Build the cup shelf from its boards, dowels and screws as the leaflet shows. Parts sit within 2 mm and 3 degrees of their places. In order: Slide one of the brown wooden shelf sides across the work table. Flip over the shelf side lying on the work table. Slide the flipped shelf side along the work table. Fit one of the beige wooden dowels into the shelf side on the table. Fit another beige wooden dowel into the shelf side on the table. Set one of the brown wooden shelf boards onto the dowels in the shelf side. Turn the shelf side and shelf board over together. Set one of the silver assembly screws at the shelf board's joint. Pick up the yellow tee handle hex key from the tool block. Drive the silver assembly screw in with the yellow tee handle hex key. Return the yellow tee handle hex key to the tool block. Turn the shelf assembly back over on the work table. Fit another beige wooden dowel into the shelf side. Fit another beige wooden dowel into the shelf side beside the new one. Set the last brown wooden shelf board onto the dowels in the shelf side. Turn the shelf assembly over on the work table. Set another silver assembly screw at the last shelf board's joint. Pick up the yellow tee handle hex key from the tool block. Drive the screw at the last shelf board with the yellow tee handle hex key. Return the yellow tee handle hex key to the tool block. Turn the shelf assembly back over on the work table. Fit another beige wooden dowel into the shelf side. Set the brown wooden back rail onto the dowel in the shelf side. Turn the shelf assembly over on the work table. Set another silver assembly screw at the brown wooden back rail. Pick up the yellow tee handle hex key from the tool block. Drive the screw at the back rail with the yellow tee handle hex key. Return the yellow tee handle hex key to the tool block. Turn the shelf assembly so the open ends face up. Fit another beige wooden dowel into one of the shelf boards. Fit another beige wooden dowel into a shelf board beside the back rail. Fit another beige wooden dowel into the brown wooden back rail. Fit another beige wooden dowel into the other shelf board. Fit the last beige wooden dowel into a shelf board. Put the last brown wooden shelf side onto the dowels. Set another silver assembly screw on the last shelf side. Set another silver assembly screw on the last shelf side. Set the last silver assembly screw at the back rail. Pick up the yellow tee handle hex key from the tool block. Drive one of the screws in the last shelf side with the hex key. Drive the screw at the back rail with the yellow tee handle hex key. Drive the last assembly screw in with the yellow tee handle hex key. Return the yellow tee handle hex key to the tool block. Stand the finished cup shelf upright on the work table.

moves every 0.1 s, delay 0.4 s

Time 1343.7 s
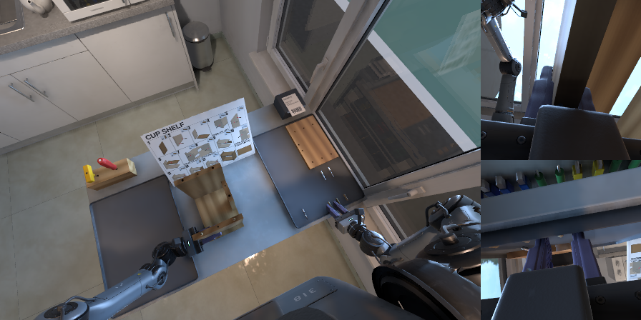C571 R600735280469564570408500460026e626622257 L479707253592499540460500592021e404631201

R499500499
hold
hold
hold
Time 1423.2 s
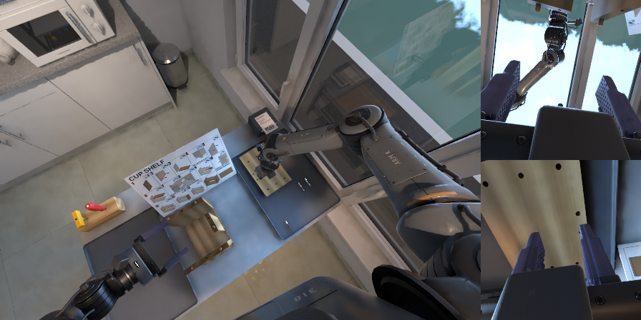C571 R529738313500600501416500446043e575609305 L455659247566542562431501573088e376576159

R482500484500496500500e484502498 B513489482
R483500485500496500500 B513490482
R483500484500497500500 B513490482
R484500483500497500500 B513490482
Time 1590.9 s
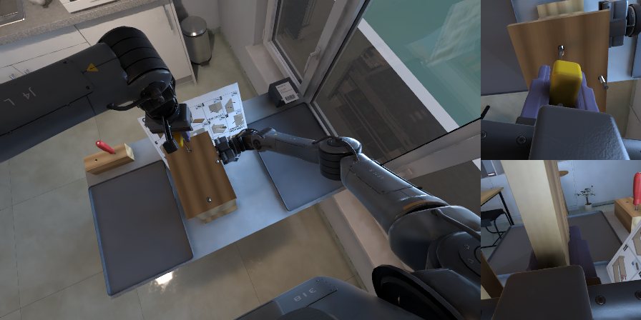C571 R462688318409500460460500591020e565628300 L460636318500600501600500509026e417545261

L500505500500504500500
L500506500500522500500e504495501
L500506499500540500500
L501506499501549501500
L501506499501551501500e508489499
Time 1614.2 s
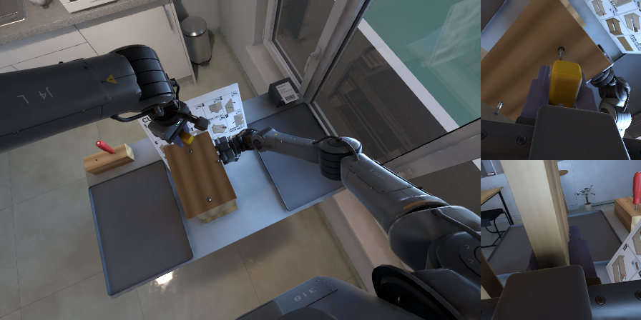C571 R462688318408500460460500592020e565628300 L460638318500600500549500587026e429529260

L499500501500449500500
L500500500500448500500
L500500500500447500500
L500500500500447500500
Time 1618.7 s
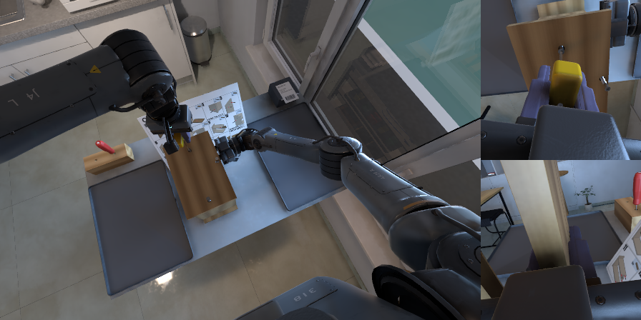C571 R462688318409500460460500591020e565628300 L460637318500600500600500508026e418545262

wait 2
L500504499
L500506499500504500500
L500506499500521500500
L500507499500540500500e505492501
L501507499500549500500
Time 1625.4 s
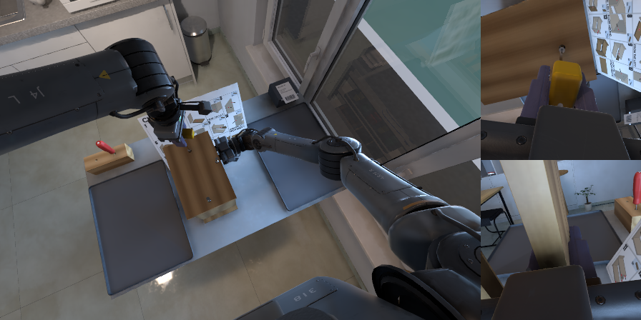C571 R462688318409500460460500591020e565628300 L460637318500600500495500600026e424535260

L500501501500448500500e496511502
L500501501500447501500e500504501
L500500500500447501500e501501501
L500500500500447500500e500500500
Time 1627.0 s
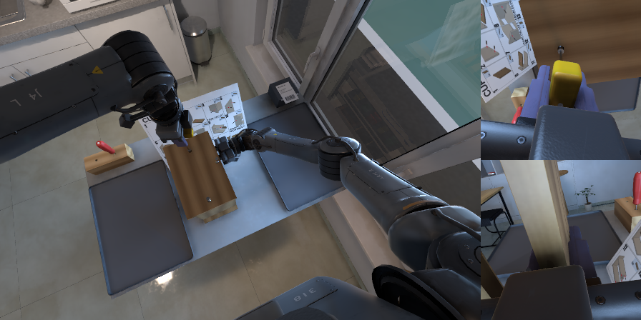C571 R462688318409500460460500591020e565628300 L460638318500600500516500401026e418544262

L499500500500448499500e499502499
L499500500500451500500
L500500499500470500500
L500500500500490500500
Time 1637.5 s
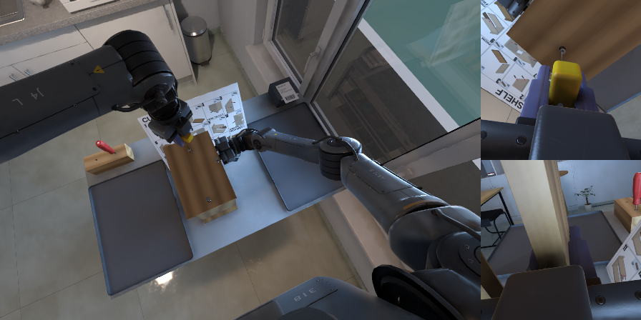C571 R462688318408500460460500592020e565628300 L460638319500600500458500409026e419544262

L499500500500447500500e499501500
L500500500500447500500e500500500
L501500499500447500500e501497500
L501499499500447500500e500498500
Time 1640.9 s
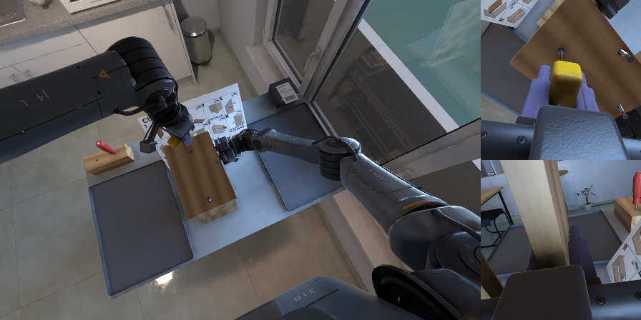C571 R462688318408500460460500592020e565628299 L460640318501600499581499442026e420543262

L500507500500520501500e505496501
L500507500501520500500
L500507499501520500500
L500507499501520501500
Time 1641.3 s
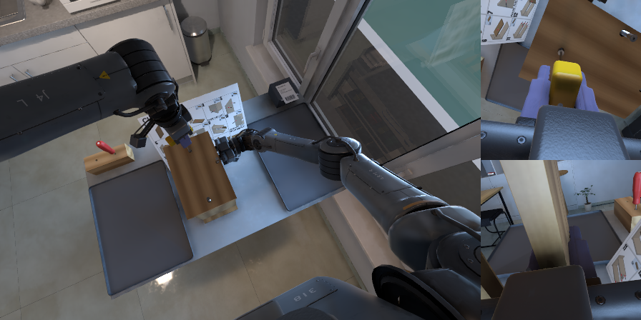C571 R462688318408500460460500592020e565628300 L460640318501600500562499422026e421541262

L500507499501520501500
L500507500501520500500
L500507500501522500500e505496500
L500507500501534500500
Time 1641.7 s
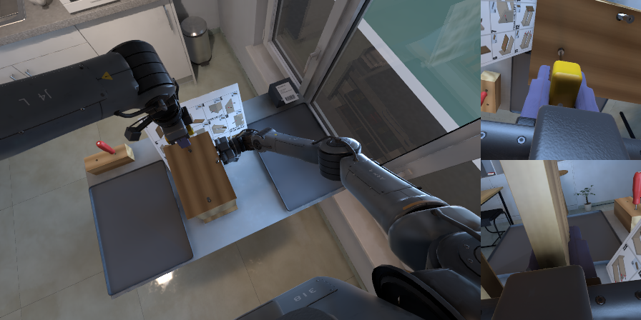C571 R462688318408500460460500592020e565628300 L460640318501600499540499409026e422539262

L500507500501547500500
L500507500501552500500e505497501
L501507500502553501500e501501501
L500507500502554500500
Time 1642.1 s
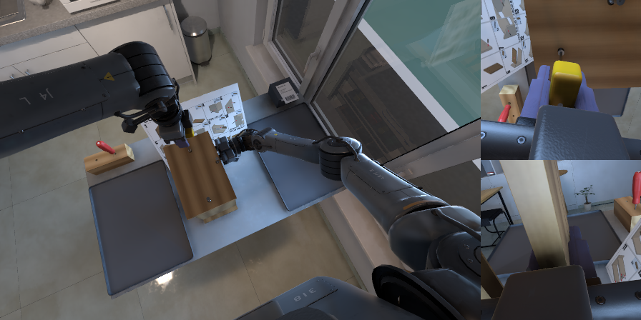C571 R462688318408500460460500592020e565628300 L460640318501600499512499401026e424536261

L500507500501551500500e499503501
L500507500501539500500
L500507500501527500500
L500507500501522500500
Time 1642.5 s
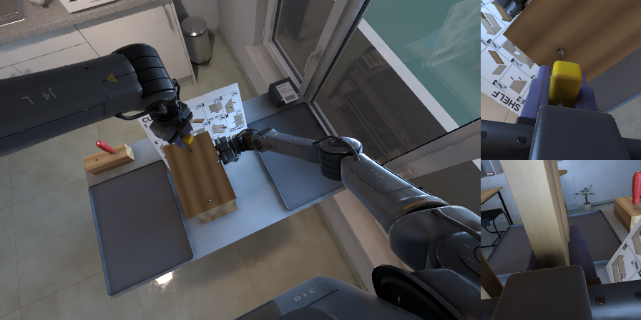C571 R462688318408500460460500592020e566628300 L460640318500600499442499418026e426534261

L501507500502520500500e498504501
L501507500502520500500e495507501
L501507500501523500500
L501507500501535500500e500502501
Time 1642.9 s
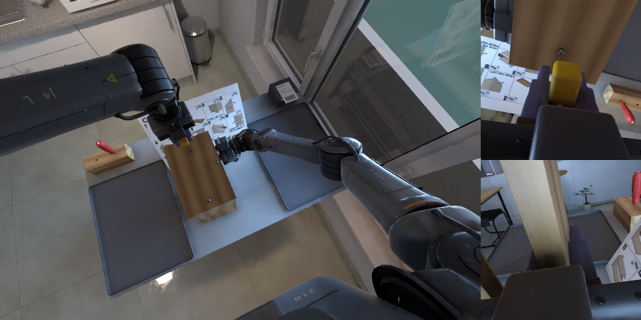C571 R462688318408500460460500592020e566628300 L460640318500600498411500455026e427533261

L501507499501547500500e499501500
L500507499501552499500e498503500
L500507500501553499500e499502501
L501507499501553500500e499503501
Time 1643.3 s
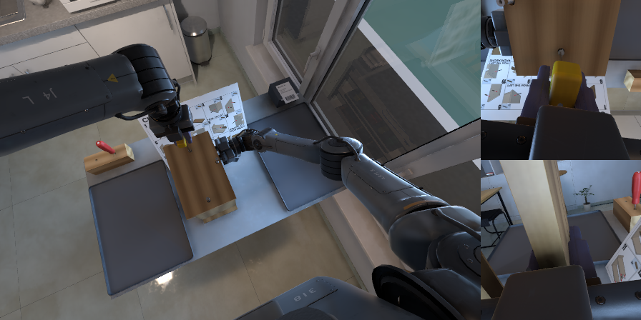C571 R462688318408500460460500592020e566628300 L460640318500600499401500484026e427533261

L501507499501554500500e498505502
L501507499501554500500e499504501
L500507499500553499500e499503501
L500507499500553499500e499504501
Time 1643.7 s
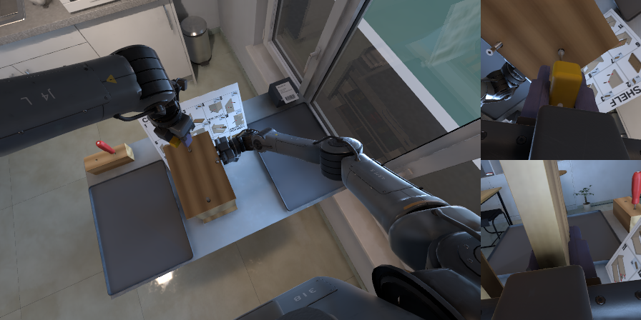C571 R462688318408500461461500592020e566628300 L460640318500600499416500554026e426533261

L501507499500554500500e501502501
L501507499500554500500
L500507499500550500500
L500507499500532500500
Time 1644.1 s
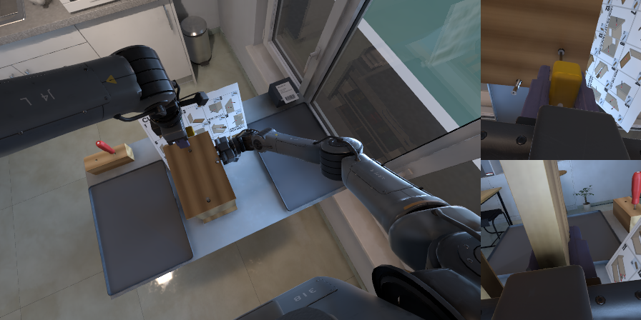C571 R462688318408500461461500592020e566628300 L460640318500600500476500597026e426533261

L501507499500514500500
hold
hold
L500504498500500500500
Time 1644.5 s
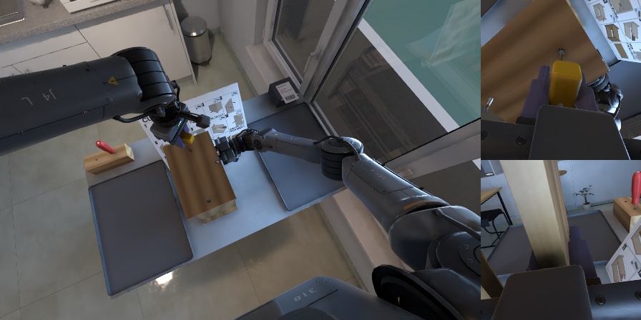C571 R462688318408500461461500592020e566628300 L460640318500600500544500590026e428531261

L500500498500498500500
L500496498
L500493499499496500500
L500495499499477500500
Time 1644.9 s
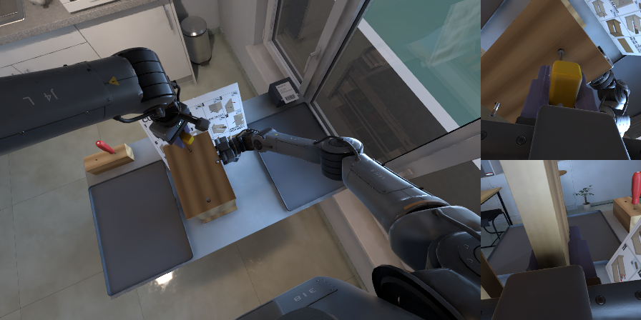C571 R462688318408500461461500592020e566628300 L460640318500600500548500588026e429530261

L500498500500457500500
L501500501500449500500
L501500501500448500500
L500500501500448500500
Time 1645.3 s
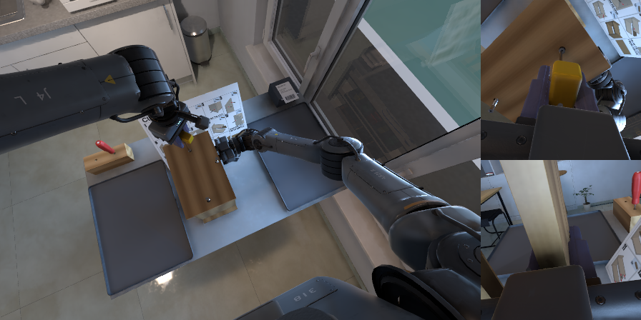C571 R462688318408500460460500592020e566628300 L460638318500600500540500592026e428530260

L500501500500448500500e492512502
L501500500500448500500
L501500501500447500500
L500500501500447500500
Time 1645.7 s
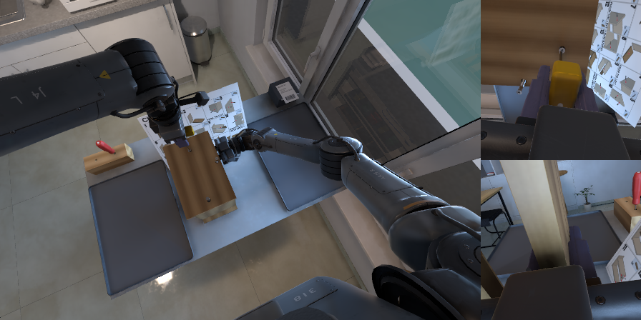C571 R461688318408500460460500592020e566628300 L460638318500600500464500593026e424535261

L500501500500447501500
L500501501500448501500e498509502
L501500501500448500500e500501500
L501499500500447500500e500500500
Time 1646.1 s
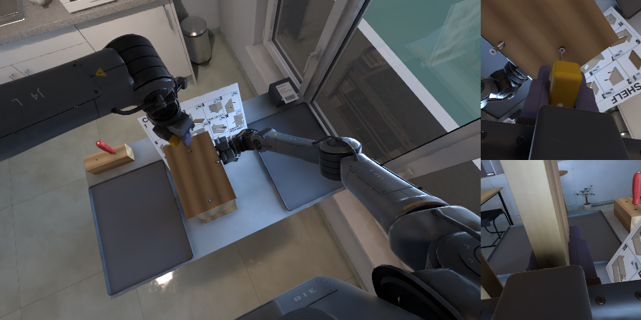C571 R461688318408500460460500592020e565628300 L460638318500600500407500538026e420541261

L500500500500447500500e500499500
L499500501500448500500e500500500
L500500500500448500500e500500500
L500500499500447500500e501498499
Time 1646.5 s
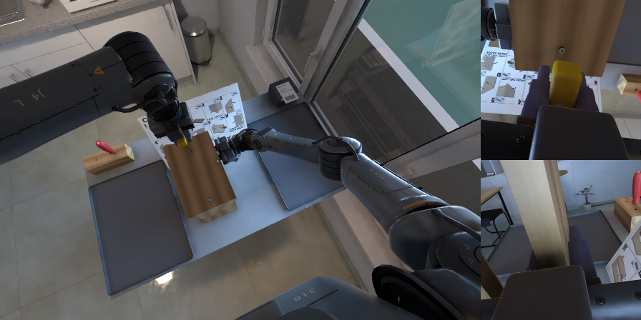C571 R461688318408500460460500592020e565628300 L460638318500600500409500459026e418545262

L499500500500447500500e500499500
L500500500500447500500e500500500
L500500500500447500500e500501500
L500500500500448500500e500500500
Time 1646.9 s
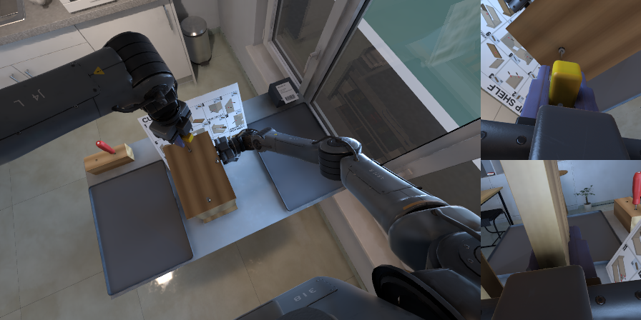C571 R462688318408500460460500592020e565628300 L460638318500600500467500406026e418545262

L499500500500448500500e499500500
L499500500500447500500e499500500
L500500499500447499500e499501500
L500499500500447499500e500500500
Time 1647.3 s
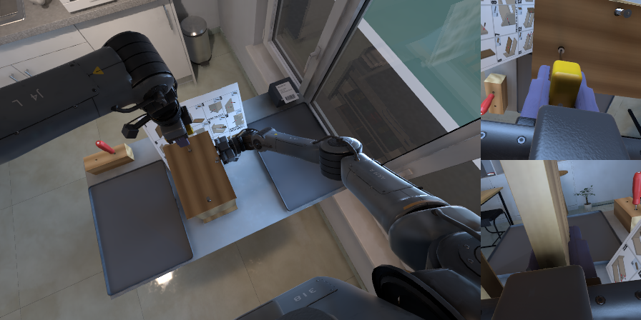C571 R462688318408500460460500592020e566628300 L460638318500600500547500411026e418545262

L500500500500451500500e501500500
L500500500500470500500
hold
hold
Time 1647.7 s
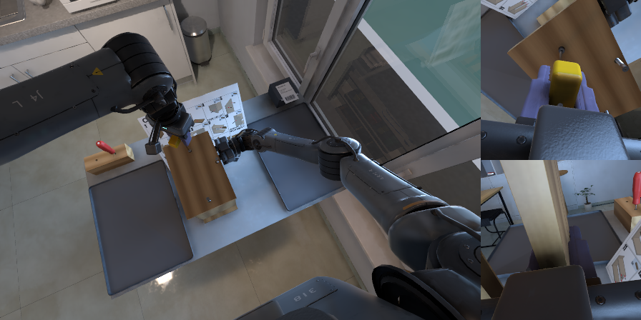C571 R462688318408500460460500592020e565628300 L460639318500600500596500473026e418545262

L501500500500500500500
hold
hold
hold
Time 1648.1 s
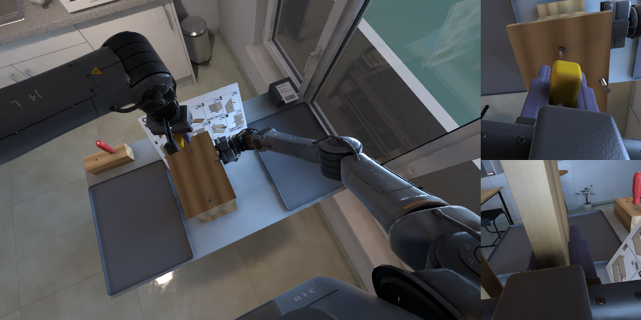C571 R462688318408500460460500592020e565627300 L460638318500600500600500510026e418545262

hold
hold
hold
hold
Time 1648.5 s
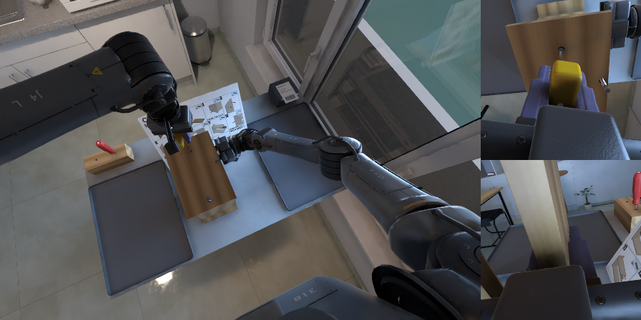C571 R462688318408500460460500592020e565628300 L460638318500600500600500510026e418545262

hold
hold
hold
hold
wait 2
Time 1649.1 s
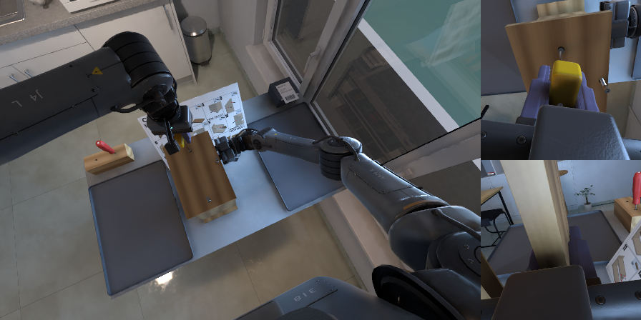C571 R462688318408500460460500592020e565628300 L460638318500600500600500510026e418545262

hold
hold
hold
hold
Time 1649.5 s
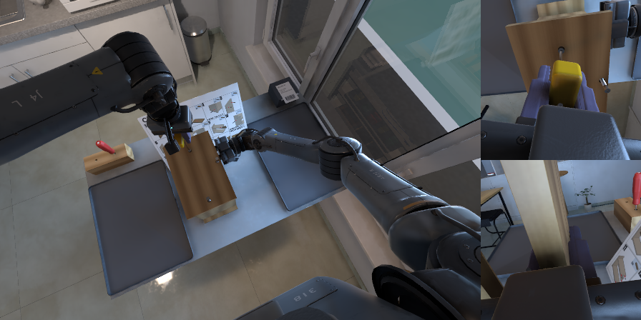C571 R462688318408500460460500592020e565628300 L460638318500600500600500510026e418545262

hold
hold
hold
hold
L500500500500499500500
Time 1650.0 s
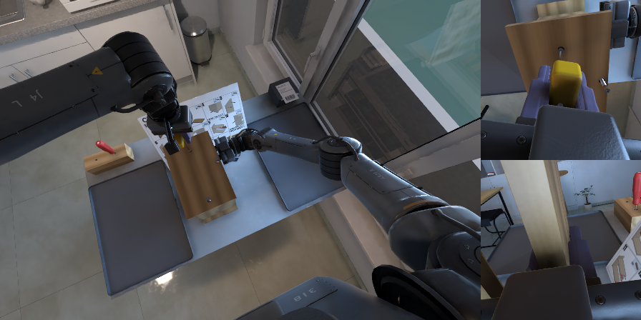C571 R462688318408500460460500592020e565628300 L460638318500600500600500510026e418545262

hold
L499501499
hold
L500502500
L501503500
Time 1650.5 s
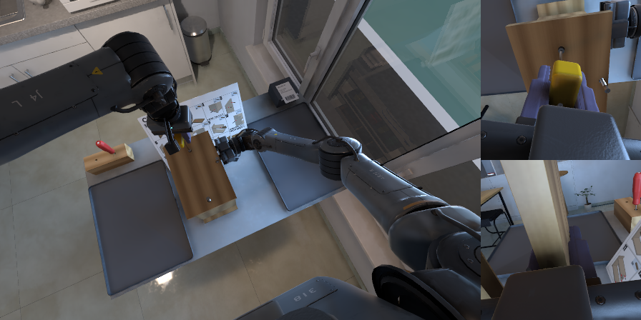C571 R462688318408500460460500592020e565628300 L460638318500600500599500510026e418546262

L500503500
L499502500
hold
hold
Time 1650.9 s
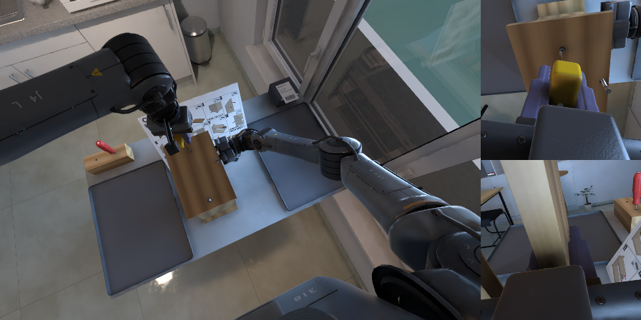C571 R462688318408500460460500592020e565628300 L460639318500600500599500510026e418546262

hold
hold
hold
hold
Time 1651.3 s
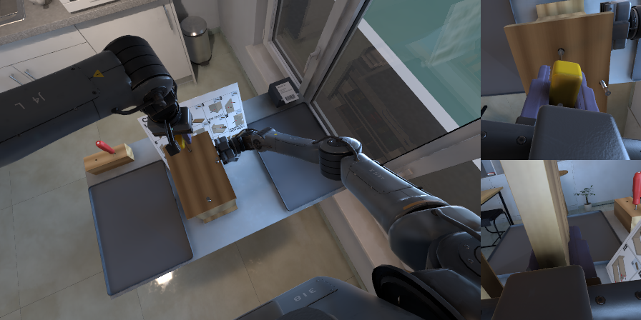C571 R462688318408500460460500592020e565628300 L460640318501600501599499510026e417547262

hold
L500503500
L500506500499503501500
L500506499500521501500
L500506499501540500500e504491500
L499506499500550500500
L500506499500551501500
L500506499501540501500
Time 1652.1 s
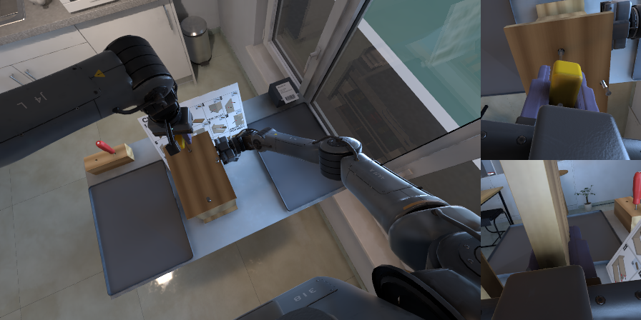C571 R462688318408500460460500592020e565628300 L460640318501600500600499509026e418547262

L500506499501527501500e506494500
L500506500501521501500
L500506499501521501500
L500506499501521501500
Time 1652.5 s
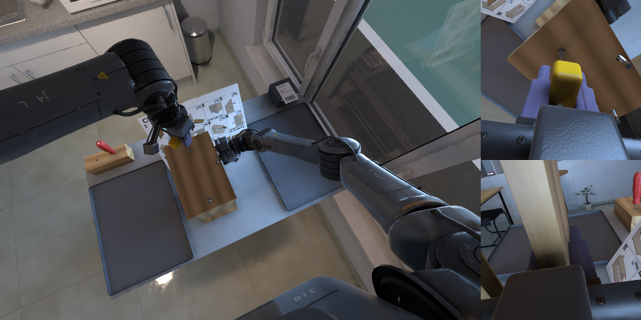C571 R462688318408500460460500592020e565628300 L460641318501600499585499448026e420543262

L500506500501520501500
L500506500500520501500
L499506500501521501500
L499506499501521501500
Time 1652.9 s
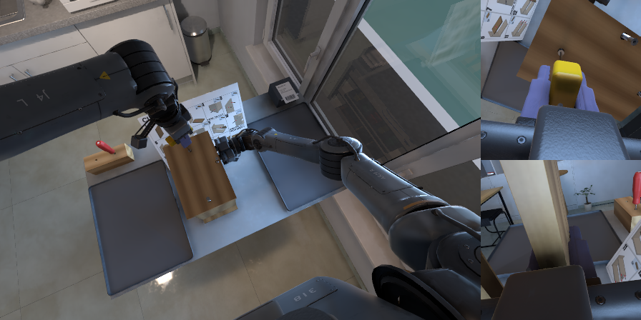C571 R462688318408500460460500592020e566628300 L460640318501600500565499424026e421540262

L499506499501520501500e505494500
L500506500501520501500
L500506500501523501500
L500506500501535501500
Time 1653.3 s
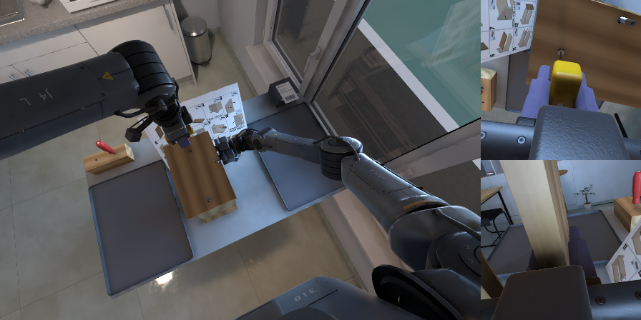C571 R462688318408500460460500592020e566628300 L460640318501600499544499410026e423538262

L500506500501547501500e505497501
L500506500501553501500
L500506499501554500500e501500500
L500506499502554500500e498503500
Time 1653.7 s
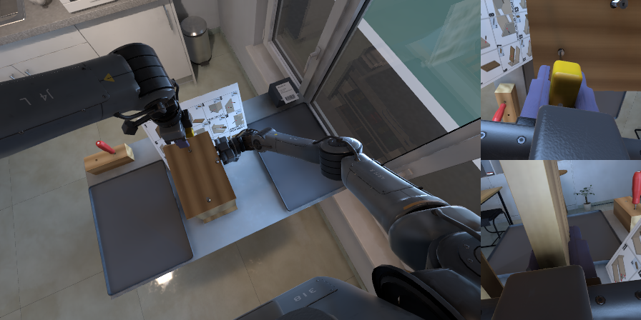C571 R462688318408500460460500592020e566628300 L460640318501600499519499402026e424536261

L500506499501554500500e500501501
L500506500501554500500e501502502
L500506500501554500500e501501501
L501506499501553500500e501501501
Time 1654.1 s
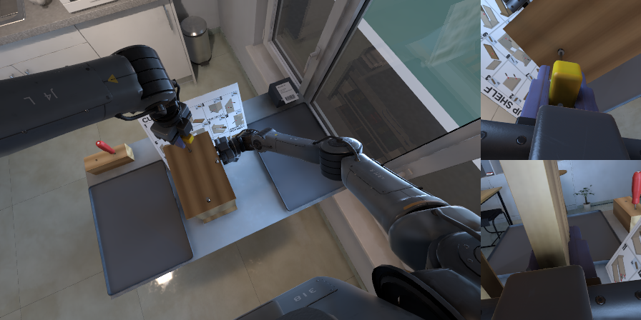C571 R462688318408500460460500592020e566628300 L460641318501600499450499413026e426534261

L501506499501554500500e500502501
L501506499501554500500e501501501
L501506499501554500500e500502501
L501506499501554500500e499504501
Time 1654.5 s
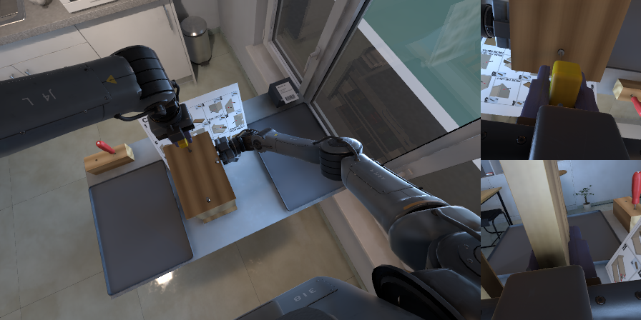C571 R462688318408500461461500592020e566628300 L460641318501600499404500472026e426534261

L501506499501552500500e500503501
L501506499501540500500
L501506499500527500500e500502501
L501506500500522500500e497506502
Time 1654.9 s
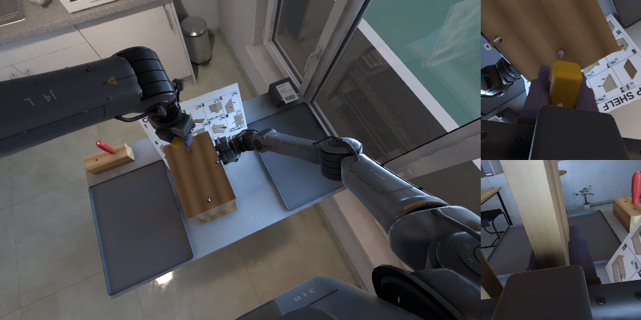C571 R462688318408500461461500592020e566628300 L460641318500600499411500546026e426534261

L501506499500521500500
L501506499500521500500
L501506499500523500500
L501506499500535500500e499503501
